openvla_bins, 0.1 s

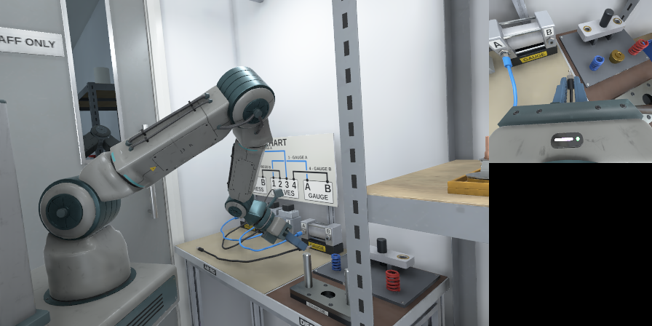R 165 241 886, 80 59 13, 24 -11 -96, 13. Base. Camera 389, -8 -99 -8

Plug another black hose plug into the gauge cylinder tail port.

137 126 134 123 108 126 1 128 128 128
